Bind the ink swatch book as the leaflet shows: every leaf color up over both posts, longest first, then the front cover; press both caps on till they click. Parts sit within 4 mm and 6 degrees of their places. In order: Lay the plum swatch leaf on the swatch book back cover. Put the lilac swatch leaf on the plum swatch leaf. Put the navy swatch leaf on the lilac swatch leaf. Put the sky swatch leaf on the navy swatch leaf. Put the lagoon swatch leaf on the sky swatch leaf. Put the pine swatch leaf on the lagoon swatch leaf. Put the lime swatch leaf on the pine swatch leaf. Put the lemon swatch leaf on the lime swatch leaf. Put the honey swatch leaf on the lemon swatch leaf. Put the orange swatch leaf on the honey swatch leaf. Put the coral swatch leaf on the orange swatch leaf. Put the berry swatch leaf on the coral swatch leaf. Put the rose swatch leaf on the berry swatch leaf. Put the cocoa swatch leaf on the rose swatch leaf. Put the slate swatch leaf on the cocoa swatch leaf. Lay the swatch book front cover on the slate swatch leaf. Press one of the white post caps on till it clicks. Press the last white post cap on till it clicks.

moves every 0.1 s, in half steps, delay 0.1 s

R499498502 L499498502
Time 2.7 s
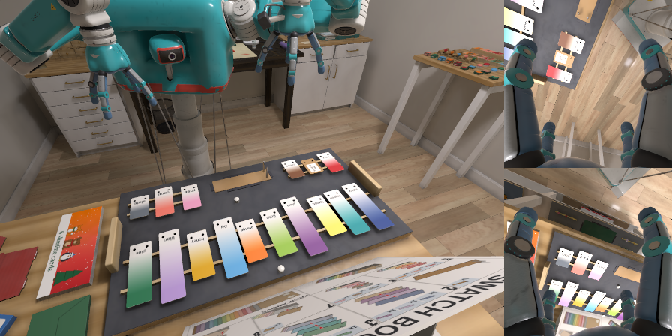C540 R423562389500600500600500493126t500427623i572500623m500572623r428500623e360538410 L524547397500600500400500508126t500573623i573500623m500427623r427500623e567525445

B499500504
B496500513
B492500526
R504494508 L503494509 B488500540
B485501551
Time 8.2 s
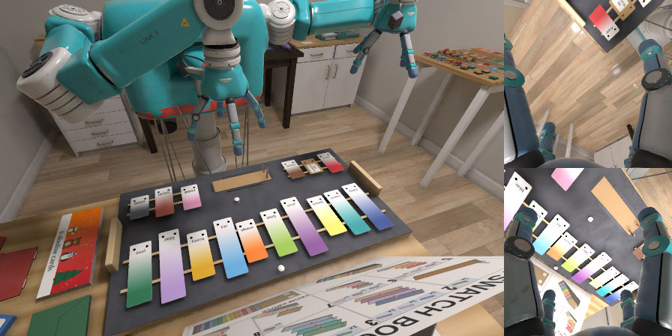C540 R489563356500600500595500532126t500427623i572500623m500572623r428500623e423538351 L579547402500600500405500468126t500573623i595500610m500427623r405500610e601525463

Ri512500494r488500494
Ri518500489r482500489
Ri514500490r486500490
Ri510500493r490500493
hold
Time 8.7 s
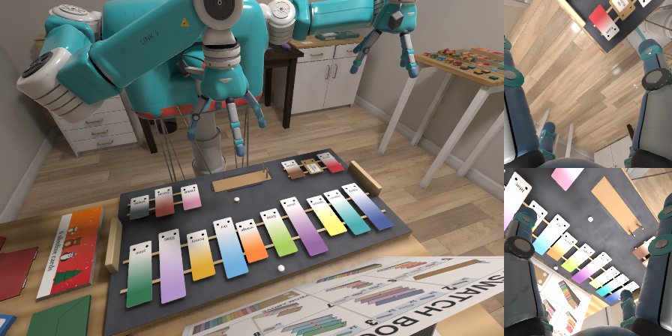C540 R489563356500600500595500532126t500427623i592500612m500572623r408500612e423538351 L579547402500600500405500468126t500573623i595500609m500427623r405500609e601525463

Ri503500497r497500497
R498498499t500503500i503500497m500498500r497500497 Lt500497500m500503500
R484518483t500511500m500489500e474496488 L490506491500486500500t500489500m500511500e500494494
R466544460t500512500m500488500e444488477 L479520479500466500500t500488500m500512500e498486487
R443578428t500510500m500489500e413480469 L466536460500442500500t500490500m500511500e497482476
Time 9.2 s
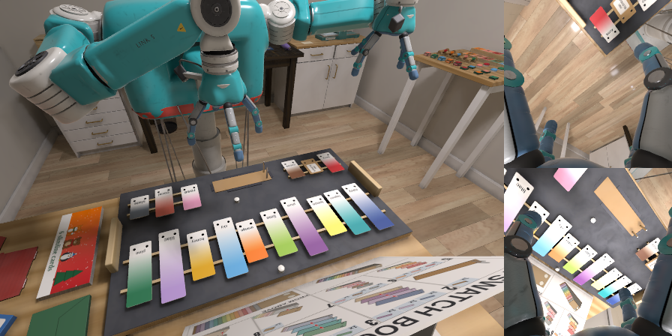C540 R487566353500600500595500532117t500435624i596500609m500565624r404500609e421538350 L578548401500600501408500461117t500565624i595500609m500435624r404500609e601525463

R425608404t500507499m500490499e401502474 L456550447500422500500t500493500m500511500e494484458
R414622392t500506500m500489500e407536484 L451556441500412500500t500494500m500511500e492500443
R412622393t500505500m500489500e420556494 L451556441498408499500t500495500m500511500e491518434
R422606407t500506500m500488500e441552501 L451556441498408499500t500495500m500511500
R437586426t500507500m500489500e458548506 L451556443498410499500t500493500m500511500
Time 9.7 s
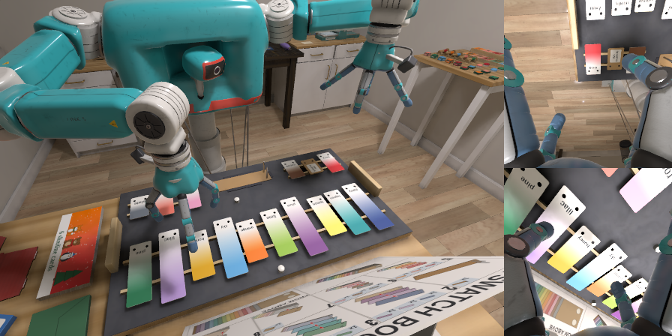C540 R467596327500600500595500532090t500446623i596500608m500549623r404500608e398543344 L566563386500600501459501409089t500554624i595500609m500451623r404500609e599524450

R457560449t500508500m500488500e477536506 L451556441498410499500t500492500m500512500
R474536469t500508500m500488500 L452556439500408500500t500492500m500512500
R488514486t500508500m500488500 L452558439500408500500t500492500m500512500
Rt500508500m500494500 L451558441498408499500t500492500m500506500
Rt500512500m500495500 L451558441498410499500t500488500m500505500
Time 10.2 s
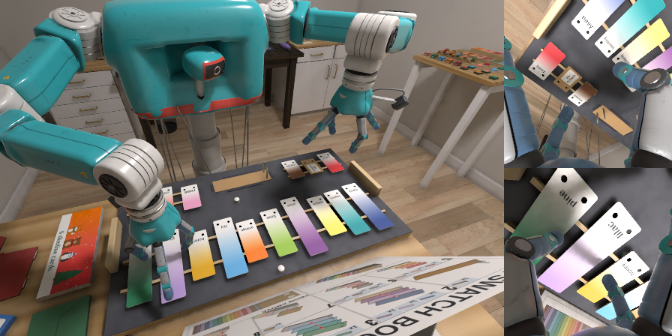C540 R458608317500600500595500532061t500458623i596500608m500532623r404500608e392550346 L553579369500600501540501408061t500542624i595500609m500468624r404500609e593534431

Rt500509500m500498500 L449560440500408500500
Rt500503499i499500501m500492498r501500501 L449558440500408500500t500496499i500500499m500508498r500500499
Rt500502500i500500501m500499500r500500501 L450558438498408499500t500497499i501500499m500501499r499500499
Rt500503499m500497499 L451556441498410499500t500497500m500499500
Rt500507499i497500502m500494498r503500502 L451554441498410499500
